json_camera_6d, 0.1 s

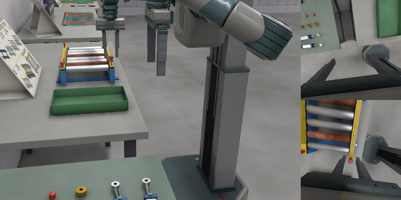R -182 -211 1555, -2 92 38, 98 -6 18, 41. L 16 -106 999, -1 92 39, -19 -38 90, 128. Base. Camera 544, 1 -92 -39
{"right": {"position": [-0.182, -0.211, 1.555], "rotation": [-0.193, -0.380, 0.905, 0.981, -0.058, 0.185], "gripper": 0.041}, "left": {"position": [0.016, -0.106, 0.999], "rotation": [-0.981, 0.062, -0.183, -0.193, -0.384, 0.903], "gripper": 0.128}, "base": [0.000, 0.000, 0.000]}

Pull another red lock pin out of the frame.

{"right": {"position": [-0.193, -0.229, 1.605], "rotation": [-0.192, -0.379, 0.905, 0.981, -0.059, 0.184], "gripper": 0.041}, "left": {"position": [0.016, -0.107, 0.999], "rotation": [-0.981, 0.061, -0.184, -0.193, -0.382, 0.904], "gripper": 0.128}, "base": [0.000, 0.000, 0.000]}
